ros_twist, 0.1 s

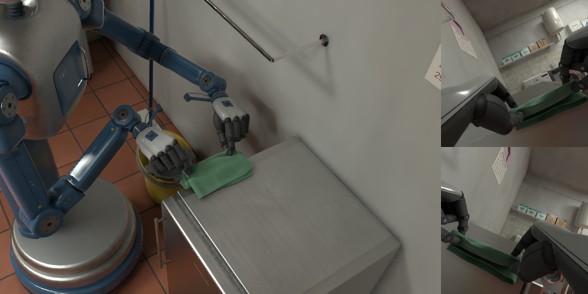R 566 -58 891, 67 -24 -70, 52 -52 68, 0, tips 16 57 175, 23 81 177, 10 64 89, -14 61 80, -31 59 72. L 691 69 886, 28 -64 -72, -53 52 -67, 0, tips 27 -58 175, 24 -79 177, 10 -64 89, -14 -61 80, -31 -59 72. Camera 845 -1044 2176, -11 65 -75, 98 22 4

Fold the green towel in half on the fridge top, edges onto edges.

right_twist: {linear: {x: -0.017, y: 0.017, z: -0.006}, angular: {x: 0.01, y: 0.05, z: 0.00}}
right_gripper: {position: 0.000}
right_thumb: {thumb_x: 0.000, thumb_y: 0.000, thumb_z: 0.000}
right_index: {index_x: 0.000, index_y: 0.000, index_z: 0.000}
right_middle: {middle_x: 0.000, middle_y: 0.000, middle_z: 0.000}
right_ring: {ring_x: 0.000, ring_y: 0.000, ring_z: 0.000}
right_little: {little_x: 0.000, little_y: 0.000, little_z: 0.000}
left_twist: {linear: {x: -0.018, y: 0.013, z: -0.007}, angular: {x: 0.05, y: 0.03, z: 0.00}}
left_gripper: {position: 0.000}
left_thumb: {thumb_x: 0.000, thumb_y: 0.000, thumb_z: 0.000}
left_index: {index_x: 0.000, index_y: 0.000, index_z: 0.000}
left_middle: {middle_x: 0.000, middle_y: 0.000, middle_z: 0.000}
left_ring: {ring_x: 0.000, ring_y: 0.000, ring_z: 0.000}
left_little: {little_x: 0.000, little_y: 0.000, little_z: 0.000}
